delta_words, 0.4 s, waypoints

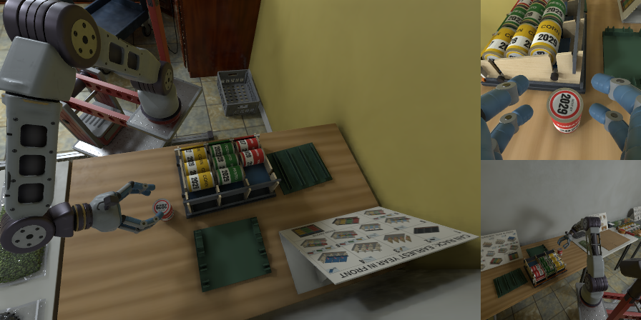R -176 627 170, 75 55 37, 41 5 -91, 65, tips 19 -41 146, 18 40 146, -18 40 146, -18 -40 146. Base. Camera 1561, 11 88 46, 99 -12 0

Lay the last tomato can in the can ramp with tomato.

R left 43 down 18 near 23 tipaway 4 cw 1 tipright 15 open 1t500501500i500500500m500500500r500500500 B500500500
